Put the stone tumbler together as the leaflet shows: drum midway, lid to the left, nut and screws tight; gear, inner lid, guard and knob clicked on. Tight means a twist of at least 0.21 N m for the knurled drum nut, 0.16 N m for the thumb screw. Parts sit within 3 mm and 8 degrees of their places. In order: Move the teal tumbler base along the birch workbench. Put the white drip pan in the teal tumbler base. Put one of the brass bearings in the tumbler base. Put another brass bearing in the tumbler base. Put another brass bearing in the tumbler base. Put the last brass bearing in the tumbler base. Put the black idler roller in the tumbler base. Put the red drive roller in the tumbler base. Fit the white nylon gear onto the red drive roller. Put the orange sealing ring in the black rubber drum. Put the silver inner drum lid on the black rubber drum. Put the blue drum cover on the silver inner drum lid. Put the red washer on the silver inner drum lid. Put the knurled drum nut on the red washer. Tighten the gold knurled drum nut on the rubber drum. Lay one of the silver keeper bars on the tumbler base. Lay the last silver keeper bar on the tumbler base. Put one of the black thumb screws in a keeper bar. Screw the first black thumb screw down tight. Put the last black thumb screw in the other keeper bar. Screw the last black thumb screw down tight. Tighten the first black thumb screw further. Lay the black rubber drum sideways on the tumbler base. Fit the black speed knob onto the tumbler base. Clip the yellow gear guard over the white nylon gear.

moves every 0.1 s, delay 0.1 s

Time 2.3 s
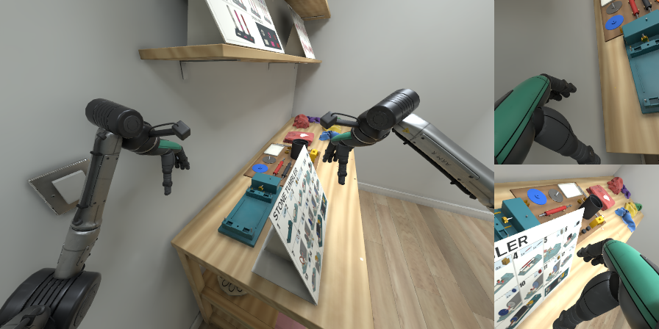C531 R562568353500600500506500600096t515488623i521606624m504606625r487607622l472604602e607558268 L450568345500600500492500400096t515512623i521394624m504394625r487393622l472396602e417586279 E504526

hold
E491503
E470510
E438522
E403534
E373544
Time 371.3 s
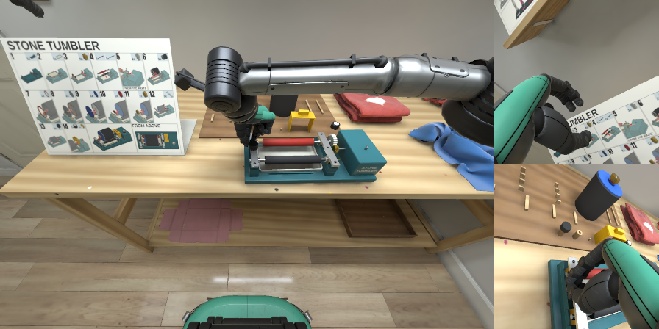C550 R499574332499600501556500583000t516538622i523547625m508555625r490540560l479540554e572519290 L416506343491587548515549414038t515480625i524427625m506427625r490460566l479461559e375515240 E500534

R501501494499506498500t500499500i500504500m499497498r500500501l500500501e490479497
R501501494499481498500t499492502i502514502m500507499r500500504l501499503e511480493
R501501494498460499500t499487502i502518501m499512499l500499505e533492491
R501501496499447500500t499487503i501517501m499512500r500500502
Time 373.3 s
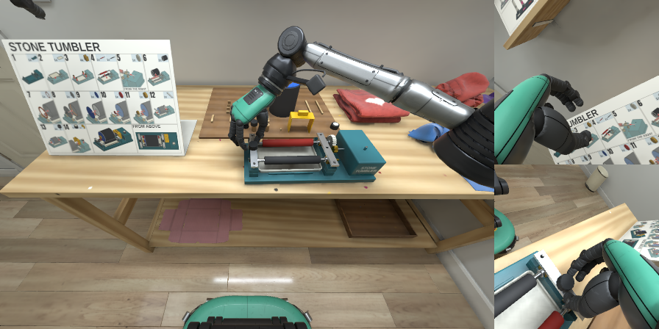C550 R500575332501600500406501465021t515524624i524560626m506561626r490540566l479539559e583534288 L416506344491587548515549414038t515480625i524427625m506427625r490460566l479461559e375516240 E500534

R501499499500551500500i499494500m500495500e536487482
R500500499500554501500i499499499m500494499
R499499499500552502500m500494499
R499499498500550502500m500495500
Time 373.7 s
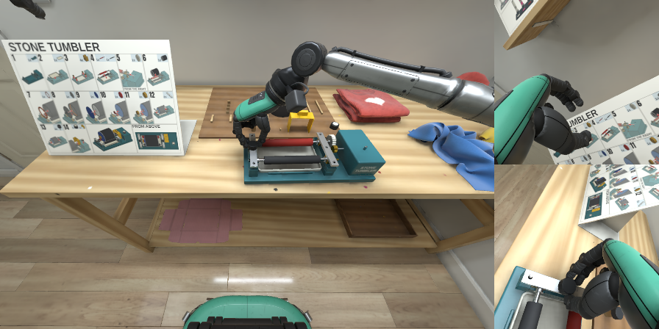C550 R500575332501600500404501526018t512522624i524556625m506555625r490540566l479539559e593530283 L416506344491587548515549414038t515480625i524427625m506427625r490460566l479461559e375516240 E500534

R499500497500550501500t504508500i500496500m500498499
R499500498500551500500t506515498i499493499m499494496r500500498l500501498
R499501499500554500500t507522496i499491497m499489493r500500497l501500497
R499501501500557500500t507520496m498485492r500500497l501500497
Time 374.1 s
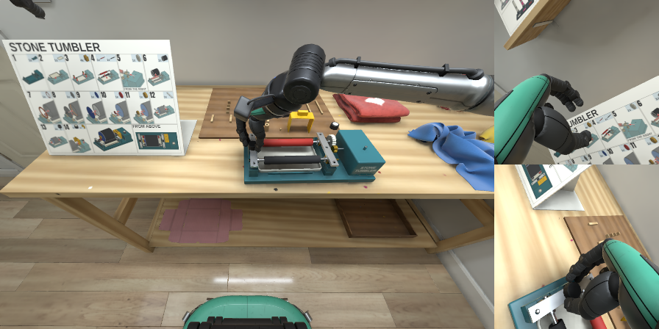C550 R500574331500600500443500582023t511519625i523552625m508562628r490540565l479539558e596524281 L416506344491587548515549414038t515480625i524427625m506427625r490460566l479461559e375516241 E500534

R501501502500559499500t504520496i499498499m498486494r500500497l501501497e462488519
R503501503500560498500t502516496i500499500m497485494r500500497l501500498
R506501502500561498500t500508498i500499500r500500497l500500498
R508501499500559498500t500504499i500497499m497486494r500500497l500500498e449499515
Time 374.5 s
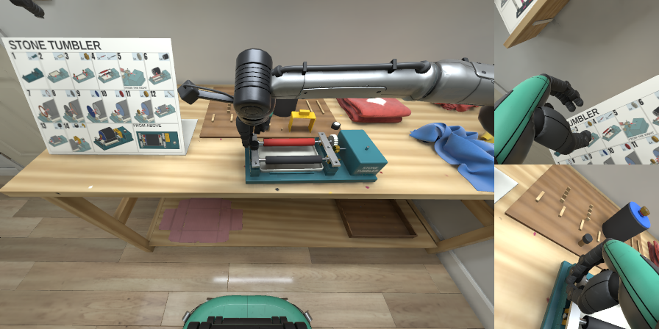C550 R498574332499600500519500598000t516537621i523548623m508556626r490540561l479540555e582520287 L416506343491587548515549414038t515480625i524427625m506427625r490460566l479461559e376515240 E500534

R506500497500548499500t500504499i499497499l500500498e458490508
R502501495499532499500i499497500m499491497r500500498e469481502
R500501494499506499500t499499501i500503501m499497498r500500501l500500501e489478497
R499501494498481499500t499491502i501514502m500507499r500500504l500500503e510483494
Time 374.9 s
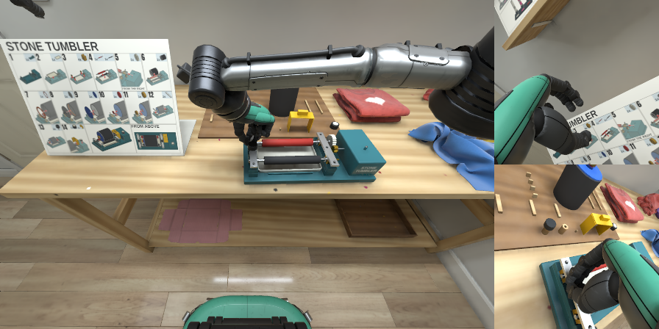C550 R500574333500600502570499571000t516538622i523548624m507556626r491540558l479540553e565516291 L416506344491587548515549414038t515480625i524427625m506427625r490460566l479461559e375515240 E500534

R500502494498460500500t499487502i501518501m500512499r499502506l500499503
R501501496499447500500t499487502i501516501m500511500r499501505
R501501498499441500500i500510500m500508500l500500502
R500500500499439500500t500498501i500507500l500500502
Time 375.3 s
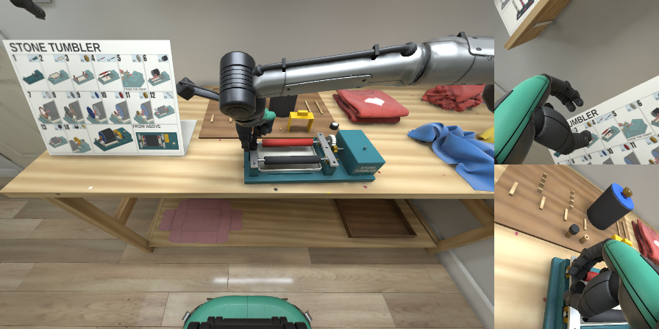C550 R500574332501600501521499598027t515525624i524567625m506568625r490541564l479539556e575513289 L416506344491587548515549414038t515480625i524427625m506427625r490460566l479461559e375516241 E500534

R500500500500440500500i500502500r500499501e545512481
R501500499500442500500t498501500l501500502
R502500500500446501500i500499500m500499500
R502500502500449501500t493501499
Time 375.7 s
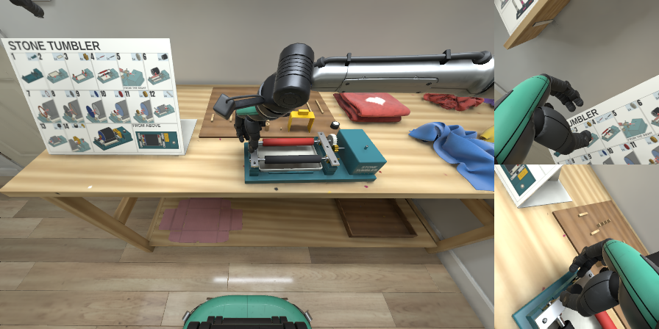C550 R500574331502600499437502577032t520523625i524570625m506570625r490540566l479539559e594518281 L416506343491587548515549414038t515480625i524427625m506427625r490460566l479461559e375515240 E500534

R502500504501451502500t492502499l500500501
R501500504501451501500t491504499
R500500504501451501500t492507499e487532511
R499500503500447501500t494508498
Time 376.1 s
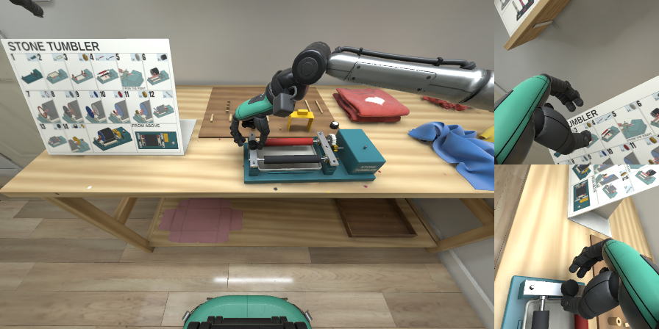C550 R500574331502600501402502521034t513521625i524570625m506570625r490540566l479539560e594528282 L416506343491587548514549414038t515480625i524427625m506427625r490460566l479461559e375515240 E500534

R499500501499446501500t498507499
R498498499500462502500t501503500
R498498499t504499501
Rt504497501
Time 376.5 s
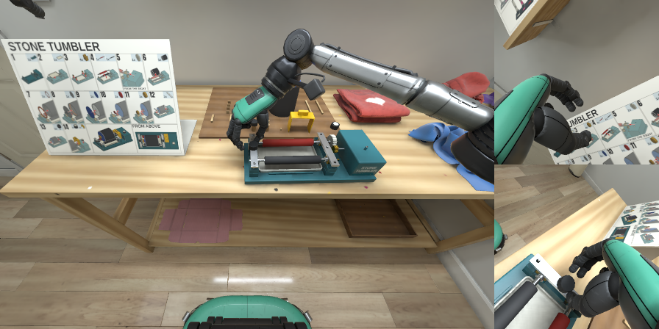C550 R500574331500600501404500471028t511527624i524570625m506570625r490540566l479539560e585534287 L416506344491587548515549414038t515480625i524427625m506427625r490460566l479461559e375515240 E500534

hold
hold
R500500500500488500500t501501500i500495500m500496500
R500500500500480499500
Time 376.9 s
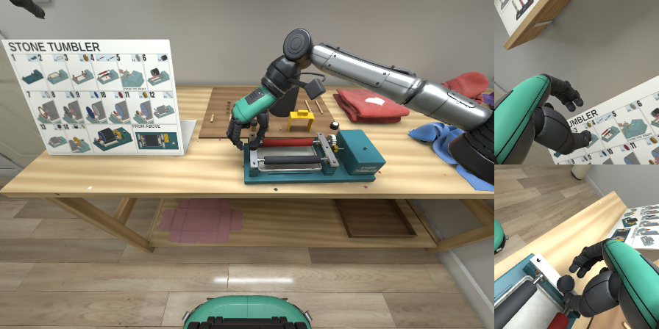C550 R500574332500600501405500469030t514524625i524569625m506569625r490540566l479539560e585534287 L416506344491587548515549414038t515480625i524427625m506427625r490460566l479461559e375515240 E500534

R499500500500493500500i500495500m500495500
R500499500500517500500i500495500m500495500e515496494
R501500500500539500500i500495500m500495500
R501499499500552500500i500495500m500495500
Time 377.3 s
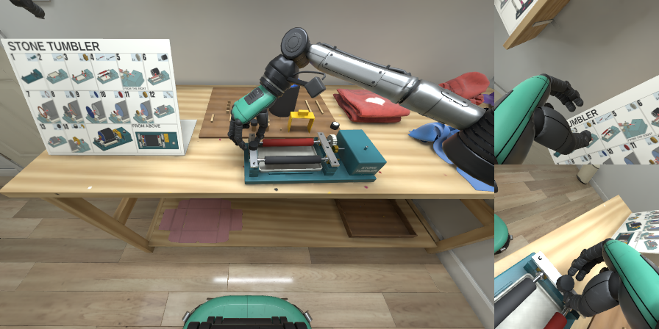C550 R500574332501600501404501471022t515525625i524562625m506563625r490540566l479539560e583534288 L416506344491587548515549414038t515480625i524427625m506427625r490460566l479461559e375515240 E500534

R500499498500555501500i500495500m500495500e533483481
R499499498500552502500i500495500m500495500
R498499498500550501500i500494500m500495500
R498499497500550501500i500494500m500495500
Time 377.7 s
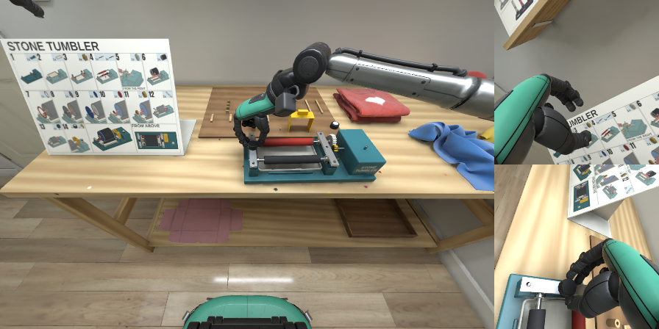C550 R500574332501600500410501543019t510523625i524556626m507557625r490540566l479539560e595528281 L416506343491587548514549414038t515480625i524427625m506427625r490460566l479461559e375515240 E500534

R498500497500551501500t506507500i500499500m500498499
R498500498500553500500t508515498i499499498m499494496r500500499l500500499
R499501500500557500500t508521497i499497498m498489495r500500497l501500497
R500501502501559499500t508524496i499496498m498486494
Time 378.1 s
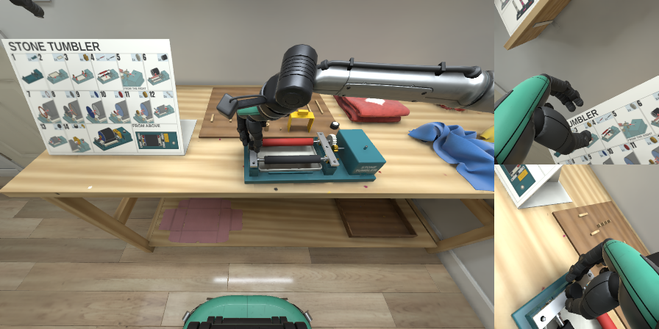C550 R500574331500600499459501591025t505519624i523552624m509564628r490540565l478539559e594522282 L416506344491587548515549414038t515480625i524427625m506427625r490460566l479461559e375515241 E500534

R502501502501561499500t513523496m497485494r500500497l501501497
R505502502500562498500i499497499m497484493r500500497l501501497e448495519
R507501500499559499500t501507498m496485494r500500497e450494514
R507500499499548499500t501504499m498493498r500500497l500500498e458490508
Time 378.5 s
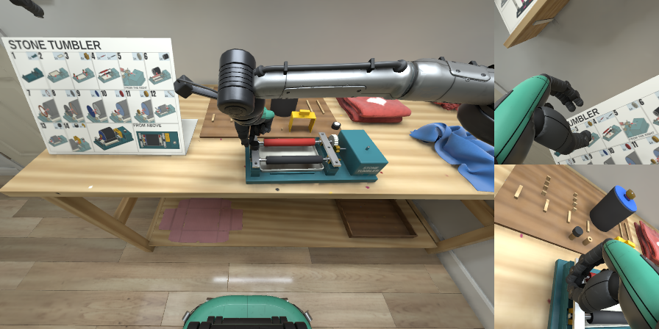C550 R499574332499600501549500587000t515540621i522549624m507555625r490540561l479540555e572519290 L416506343491587548515549414038t515480625i524427625m506427625r490460566l479461559e376515240 E500534

R503500496499532499500t501503499m499493497e468485503
R501501494499506498500t500498500i501503500m500498498r500500501l500500501e489478497
R500501494499481499500t499489502i502513501m500507499l500500503e512480493
R500501495499460500500t499484503i502517501m500511499r500501505e533492491
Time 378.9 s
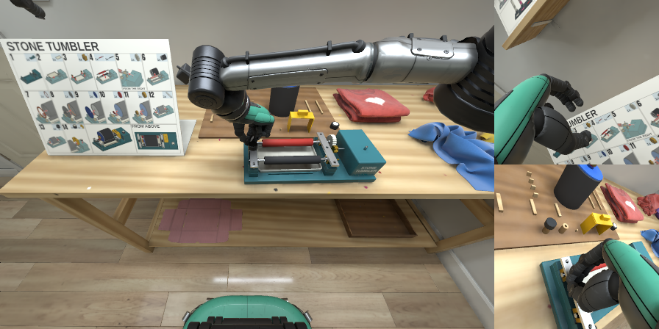C550 R500574332501600501561499579004t517538622i524554624m507559625r490540561l479540555e567512290 L416506344491587548515549414038t515480625i524427625m506427625r490460566l479461559e375515240 E500534

R501500497499447500500t498485503i500515501m500511500r500500505e547505489
R501501498499441500500m499507501r500501503l500500502
R500500500500439500500r500500502e550511482
R500500499500440500500t499500500l500500502
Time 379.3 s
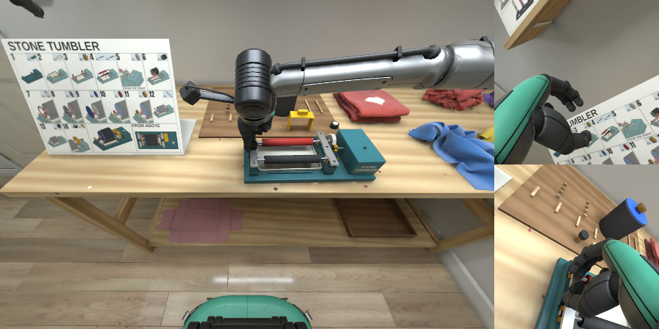C550 R499574331501600500490500599031t519523625i524569625m506569625r490540565l478540558e585515285 L416506343491587548514549414038t515480625i524427625m506427625r490460566l479461559e375515240 E500534

R501500499500442500500e535511483
R503500500500445501500t494501499
R503500502501449501500t493500500l501500501
R502500504501451501500t492501500
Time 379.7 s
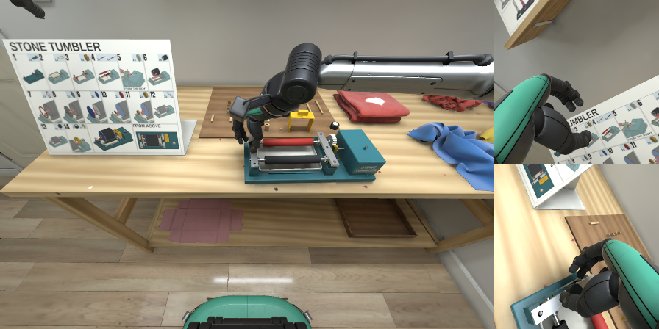C550 R499574331501600499430502571032t520522625i524569625m506570626r490540566l478540559e594518281 L416506344491587548515549414038t515480625i524427625m506427625r490460566l479461559e375516241 E500534

R501500504501451501500t491504499
R500500504500450501500t491506499m500499500e488534511
R499500503500447501500t494508498
R499500501500444501500t500504499i500498500m500497499
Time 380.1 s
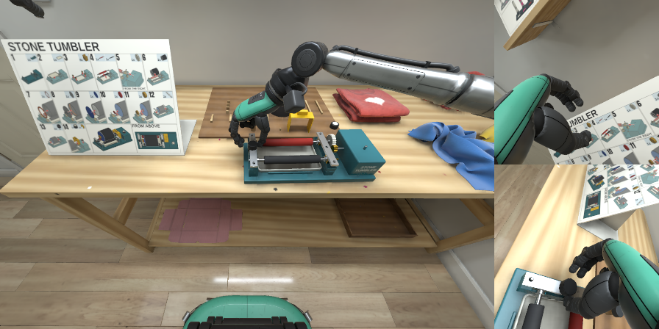C550 R500574331502600500400502502031t511524624i524569625m506569626r490540566l479540560e591531284 L416506343491587548514549414038t515480625i524427625m506427625r490460566l479461559e375515240 E500534

R499498500500451502500t504500500i500496500m500494500
R499498499500465501500t504498501
R499499500500491501500i500496500m500495500
R500499500500516500500t501499500i500496500m500494499e513496494
